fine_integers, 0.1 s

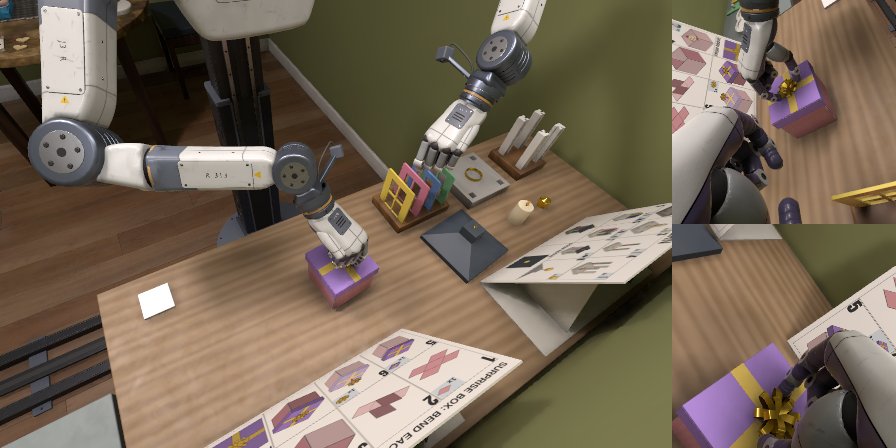R 523 -19 109, 0 0 -100, 89 46 0, 23, tips 15 20 124, 15 71 125, 6 45 62, -10 43 56, -22 42 51. L 471 206 220, 0 0 -100, -26 97 0, 15, tips 17 -25 106, 17 -68 108, 6 -44 74, -10 -40 66, -22 -39 60. Camera 796 -249 687, -48 36 -80, 50 86 8
52296,-1914,10858,16349,26798,20,2319,1476,1950,12408,1534,7070,12521,617,4469,6239,-975,4284,5564,-2210,4213,5108,47129,20632,22007,4148,-31130,-44,1524,1695,-2544,10589,1714,-6781,10751,650,-4354,7433,-998,-4031,6639,-2154,-3931,5982

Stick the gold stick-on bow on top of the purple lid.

52287,-1914,10719,16349,26797,16,832,1691,4043,11959,1783,5028,11981,618,4471,6231,-987,4259,5578,-2158,4143,5133,47126,20625,22026,4148,-31129,-43,1571,1689,-2541,10590,1666,-6785,10749,650,-4355,7444,-1003,-4102,6598,-2057,-3928,5937
